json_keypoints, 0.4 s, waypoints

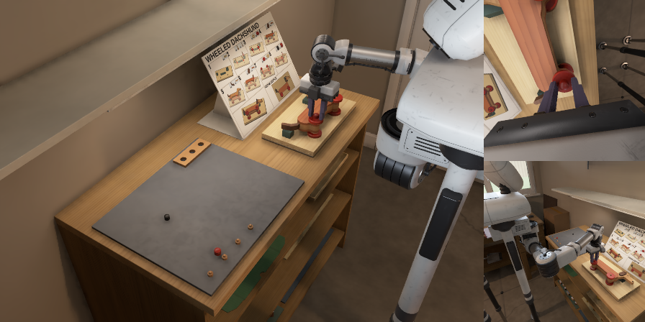R 576 -271 107, 0 0 -100, -100 1 0, 27. Base. Camera 88 900 956, 42 -64 -64, -84 -54 -1
{"arm": {"points": [575.6, -270.7, 227.2, 599.2, -270.9, 107.2, 552.0, -270.4, 107.2]}, "base": [0.0, 0.0, 0.000]}

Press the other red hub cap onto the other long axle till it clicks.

{"arm": {"points": [575.4, -261.2, 239.9, 599.4, -261.5, 119.9, 551.6, -261.0, 119.8]}}
